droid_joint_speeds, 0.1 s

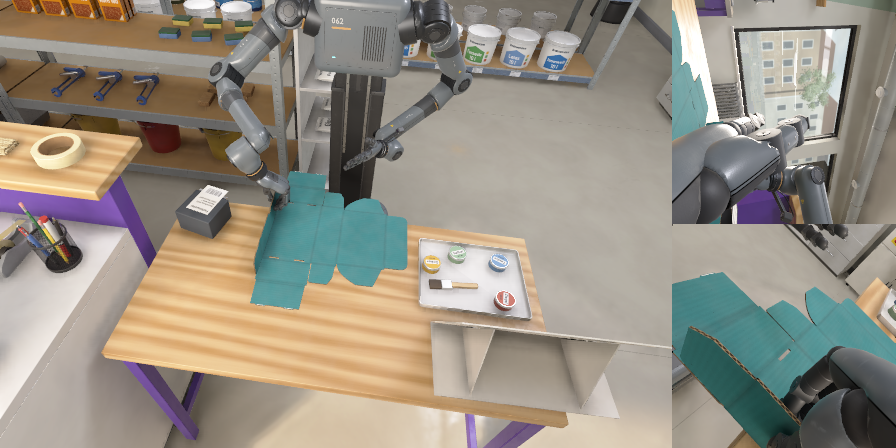R joints 23 48 -35 99 80 -78 -68, 490 -208 848, 3 -13 -99, -20 97 -14, 0, tips 17 40 122, 24 56 123, 6 53 123, -13 49 119. L joints -27 34 -56 106 8 52 106, 269 6 970, 4 -81 58, -100 1 9, 47, tips 71 -87 86, 34 -146 92, 6 -155 100, -22 -148 93. Torso joints 732. Base. Camera 1391 76 1752, -68 -6 -73, -13 99 3

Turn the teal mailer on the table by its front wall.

[0.00, 0.00, 0.00, 0.00, 0.00, 0.00, 0.00, 1.00, 0.000, 0.000, 0.000, 0.000, 0.000, 0.000, 0.000, 0.000, 0.000, 0.000, 0.000, 0.000, 0.24, -0.27, -0.23, -0.57, 0.20, 0.77, 0.25, 0.51, 0.000, 0.000, 0.000, 0.000, 0.000, 0.000, 0.000, 0.000, 0.000, 0.000, 0.000, 0.000, 0.000, 0.000, 0.000, 0.00]
